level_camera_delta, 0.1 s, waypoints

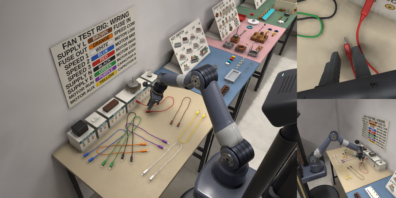R 2 1051 1064, -38 93 -2, -6 0 100, 24. Base. Camera 1906, 0 68 73, 100 0 0

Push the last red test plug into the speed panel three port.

R502538498500500500500 B500500500
